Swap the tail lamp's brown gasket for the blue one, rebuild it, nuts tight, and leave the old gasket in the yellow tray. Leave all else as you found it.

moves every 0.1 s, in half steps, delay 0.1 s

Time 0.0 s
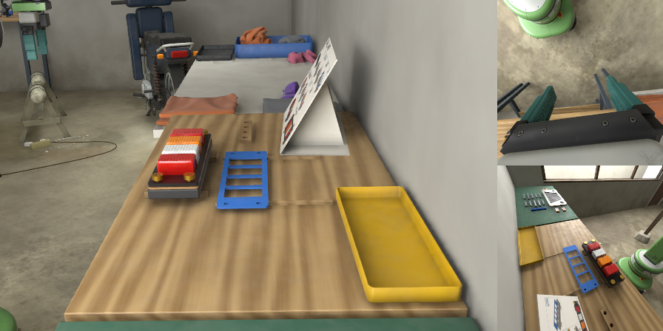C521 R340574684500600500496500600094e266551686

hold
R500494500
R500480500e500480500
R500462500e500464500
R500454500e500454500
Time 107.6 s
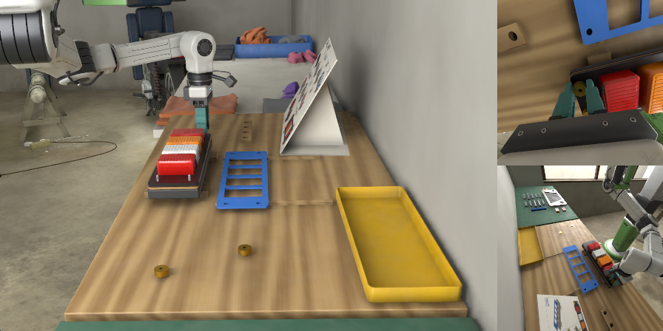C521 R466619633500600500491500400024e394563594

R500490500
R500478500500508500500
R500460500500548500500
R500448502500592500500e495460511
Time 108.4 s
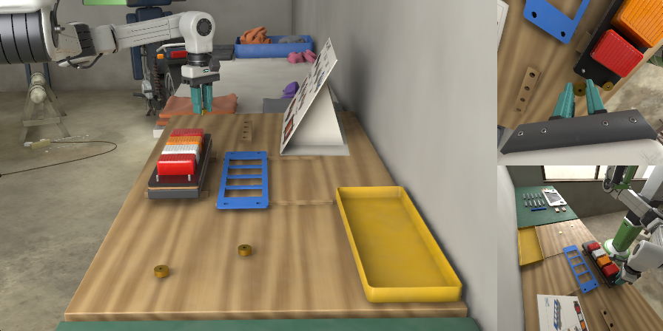C521 R466606641500600500409500458024e395550597

R499514555500602500500e533490502
R501546549502602500500e533506498
R501568541502604499500
R499582529502608499500
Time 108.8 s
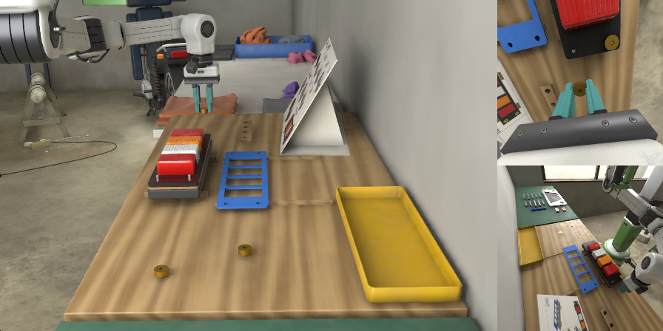C521 R466613650500600500402500522024e403550597

R500590518502606500500
R502586509502588500500
R501576504502566500500
R498554500502536500500
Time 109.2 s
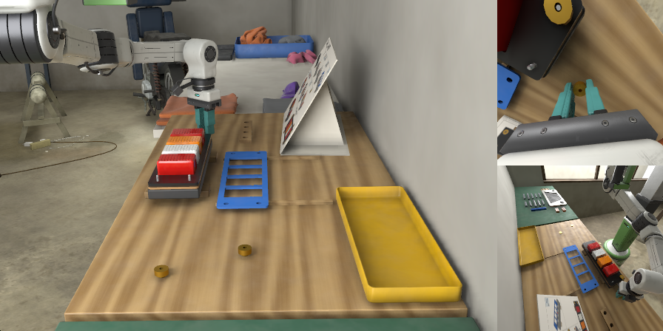C521 R466631653500600500435500576024e409558595

R500530498500514500500
R500512500
hold
hold
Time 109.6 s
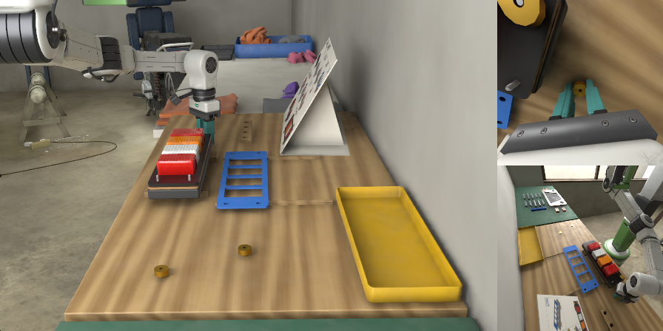C521 R466635653500600500440500580024e410560594

R500502500500500500515
R500502500500500500509
hold
hold
R498488500500524498500
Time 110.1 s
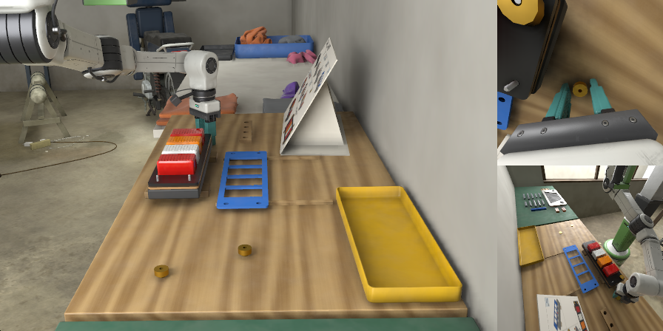C521 R467635653500600500440500580033e411560594

R498468500500568498500e484478508
R499444498502600500500
R497426495502610500500
R490418489500612500500
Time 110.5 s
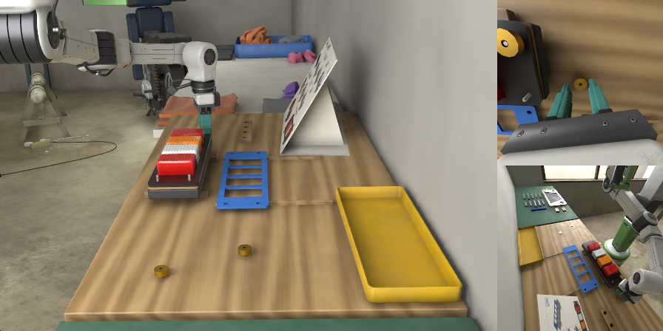C521 R466625652500600501498499600033e406555596

R483416484500612500504e456456510
R473422473500612500500e441458507
R462434460500612500500e431466504
R454458452500612500500e424480499
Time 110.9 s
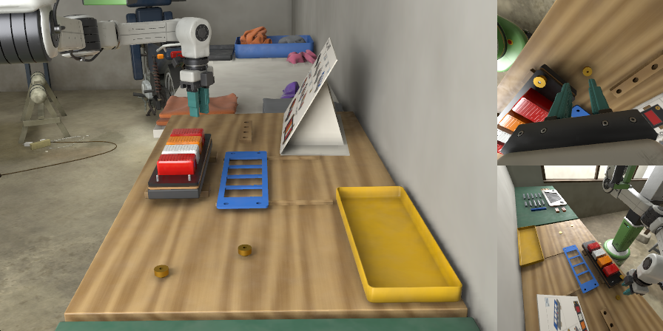C521 R461609647500600501572499569033e394546598

R447484444500612500504e418494491
R447508444500612500497e423508486
R454524450500612500500e436512485
R469534464500612502500e462514489
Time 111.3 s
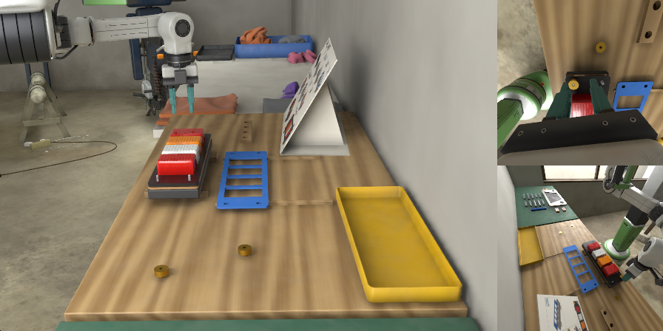C521 R449610635500600501599500484034e378547595

R484538482500612502507e485514494
R495530495500586500500e495510497
R498516500498544500500
hold
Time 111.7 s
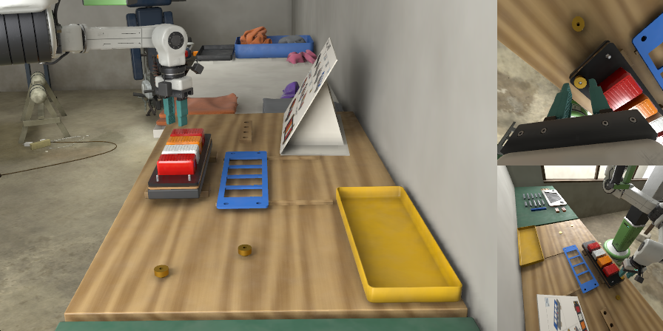C521 R448615634500600500579500439034e376549594

hold
hold
R500498500
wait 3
R500516500
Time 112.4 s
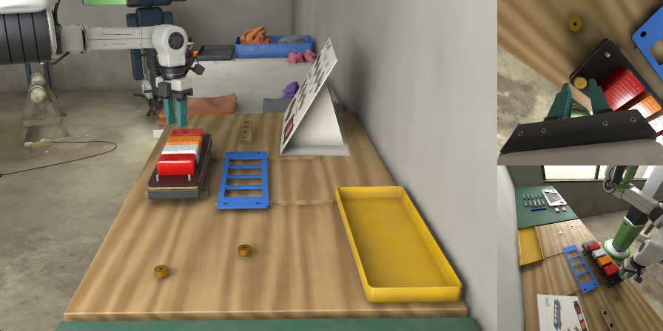C521 R448615634500600500579500439034e376549594

R500530498
R500532498
R500522500502502500466
R500514500
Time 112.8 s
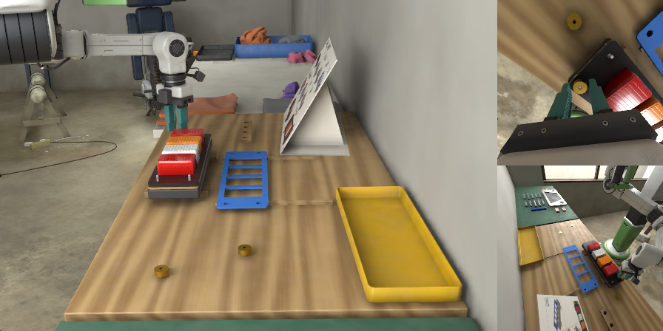C521 R448621633500600500579500438034e376552594

hold
hold
R500498500
hold
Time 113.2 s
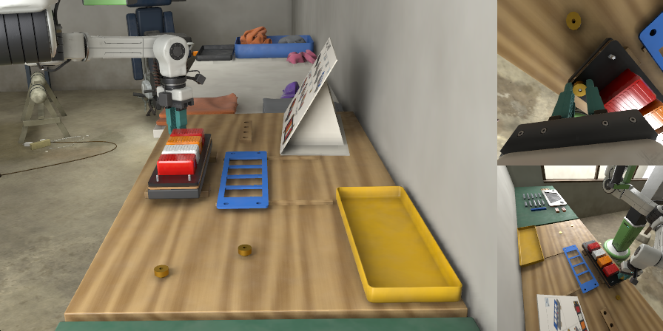C521 R448622633500600500578500438024e376552594

R500498500500492500500
R500498500500450500500
R500498500500406500500e499506498
R500498500500382500500
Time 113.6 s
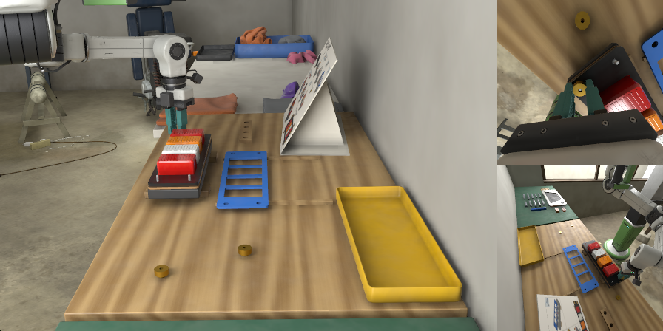C521 R448622633500600500595500468024e376553594

R500498500500378498500e499510498
R500498500500378498500
R500498500498378500500
R500498500499378498500e500512498
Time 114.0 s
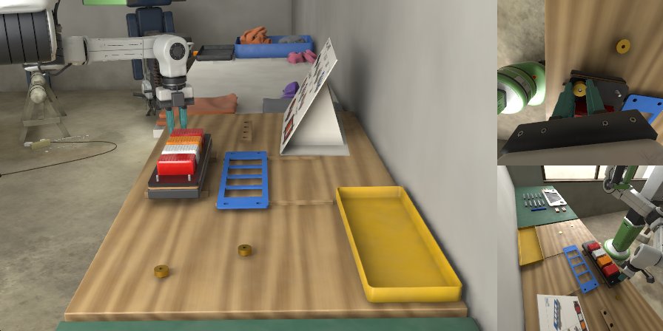C521 R448622633500600500584500554024e377556593

R500498500500378498500
R500498500500378500500
R500498500500378500500e501514496
R500498500500378500500
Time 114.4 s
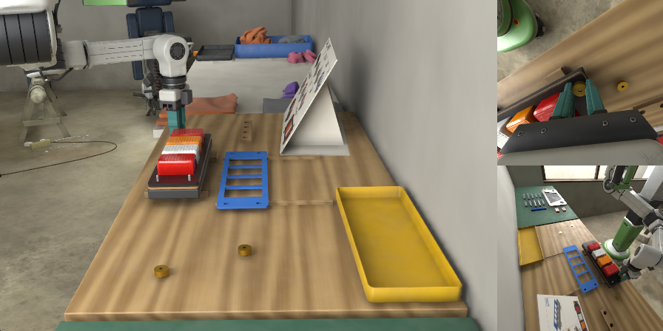C521 R448621633500600500511500599024e377559592

R500498500498378500500
R500498500498378500500e501516494
R500498500498378500500
R500498500498378500500
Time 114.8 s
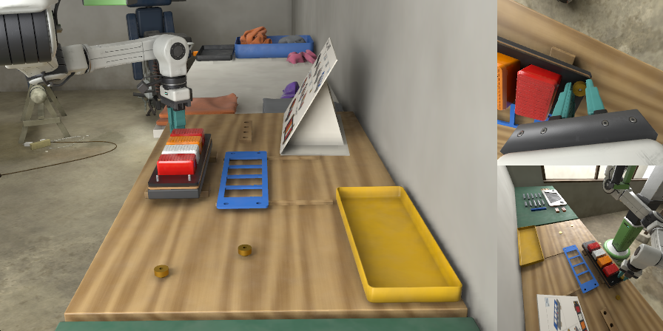C521 R448621633500600500430499571024e377563591

R500498500499378498500e501518494
R500500500499378498500
R500500500498378500500
R500500498498380500500e504522493
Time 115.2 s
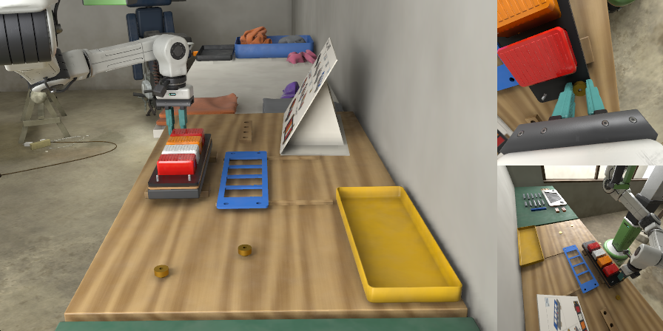C521 R448621633500600500402500479024e378567590

R500500498500380500500
R500500498500378500500
R500500500500378500500e507524489
R500500500500378498500
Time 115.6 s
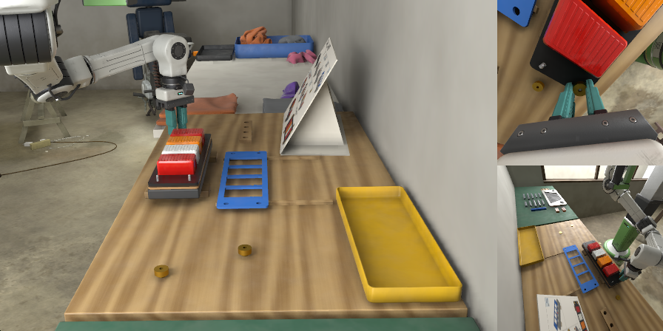C521 R448621633500600500454500411024e380572588

R500500500500386498514e510522492
R500500500500428500508
R500500500500472500500
hold
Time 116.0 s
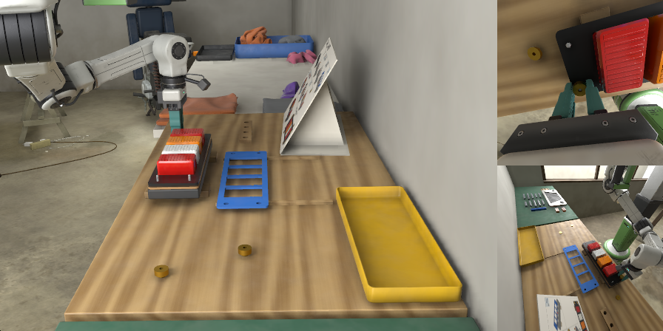C521 R448621633500600500497500400029e381575587

hold
hold
hold
hold
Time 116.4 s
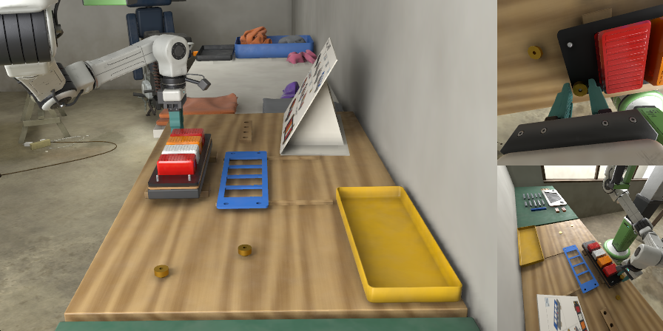C521 R448621633500600500496500400032e381575587

R500500500500508500500
R500498500500550500500
R500498498500594500500e490480508
R500498498500616500500
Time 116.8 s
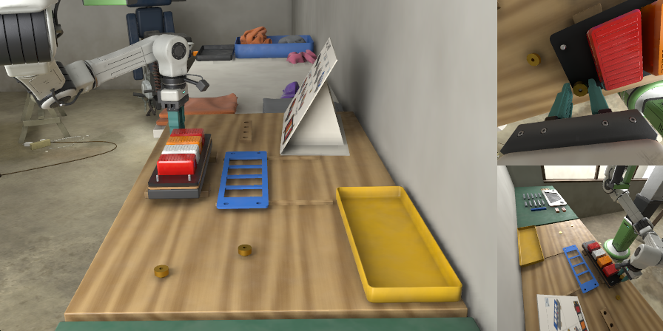C521 R448621633500600500462500407032e380573588

R500498500500622498500e489472510
R500500500500622500500
R498500501500622500500
R500500500500622500500e494476509
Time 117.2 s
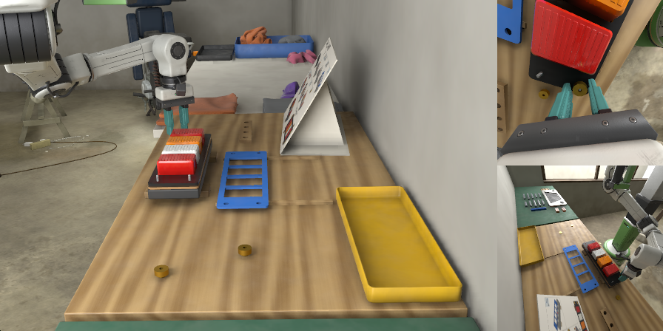C521 R448621633500600500404500471032e379569589

R500498500500622500500
R500498500502622500500
R500500500500622500500e494478507
R500500500500620500500
